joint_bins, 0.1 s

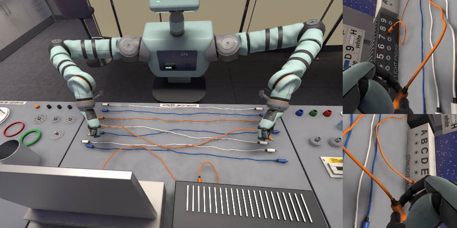R joints 63 95 -48 125 88 -66 22, 506 -321 86, 23 -38 -90, 73 68 -10, 4, tips 15 27 91, 16 49 92, 6 38 52. L joints 66 107 -57 126 89 -45 11, 493 349 88, 27 28 -92, -72 69 0, 3, tips 15 -27 90, 16 -49 92, 5 -38 52. Torso joints 176. Base. Camera 857 60 634, -65 -10 -75, -8 99 -6

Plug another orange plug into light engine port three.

131 122 128 122 136 128 111 0 128 130 128 128 127 127 128 128 128 129 124 128 121 142 129 105 0 129 127 127 128 130 127 128 128 128 128 128 128 128
